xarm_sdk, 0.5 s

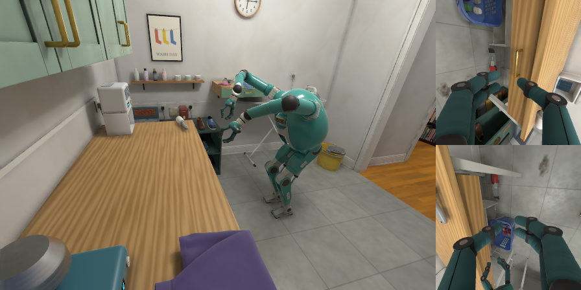R 567 -132 942, 43 10 -90, -90 -7 -43, 20, tips 0 -19 146, 12 18 147, -12 18 146. L 659 134 881, 73 -2 -69, 69 -1 73, 28, tips 0 24 146, 12 -22 146, -12 -21 146. Base. Camera 1024 1297 1433, -25 -86 -44, -97 26 3
right.set_servo_cartesian([567.1, -132.1, 941.9, -154.3, 3.5, -83.6])
right.set_gripper_position(137)
right.move_thumb(0.0, -19.2, 145.7)
right.move_index(11.5, 18.5, 146.9)
right.move_middle(-11.5, 18.0, 146.4)
left.set_servo_cartesian([658.5, 133.7, 880.8, 133.4, 0.3, 88.5])
left.set_gripper_position(188)
left.move_thumb(0.0, 23.5, 145.5)
left.move_index(11.5, -21.6, 146.4)
left.move_middle(-11.5, -21.5, 146.4)
base.move(0.0, 0.0, 0.0)

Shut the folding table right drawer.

right.set_servo_cartesian([567.2, -132.0, 941.9, -154.3, 3.5, -83.7])
right.set_gripper_position(141)
right.move_thumb(0.0, -19.3, 145.7)
right.move_index(11.5, 18.5, 147.1)
right.move_middle(-11.5, 18.3, 146.5)
left.set_servo_cartesian([615.3, 141.2, 911.8, 141.8, 1.6, 86.3])
left.move_thumb(0.0, 23.3, 145.9)
left.move_index(11.5, -21.7, 146.3)
left.move_middle(-11.5, -22.4, 146.3)
base.move(0.2, 0.0, 0.0)
